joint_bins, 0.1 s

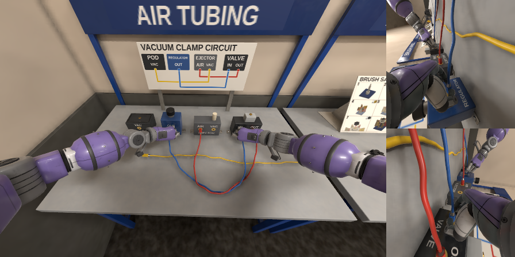R joints 74 54 -90 78 5 13 -6, 604 -230 45, 86 0 -51, -1 100 0, 3, tips 18 34 107, 19 58 109, 7 45 62, -10 43 55. L joints 67 46 -78 84 86 -6 -94, 600 133 46, 85 -2 -52, 3 100 1, 2, tips 20 -34 107, 18 -57 108, 6 -45 62, -10 -44 55. Torso joints 496. Base. Head 2 45. Camera 130 3 542, 70 2 -71, 3 -100 0

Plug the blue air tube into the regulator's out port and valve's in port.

129 127 127 127 128 129 129 0 128 128 128 128 128 128 128 128 128 128 128 128 128 128 128 128 128 128 128 0 128 128 128 128 128 128 128 128 128 128 128 128 128 128 128 128 128 128
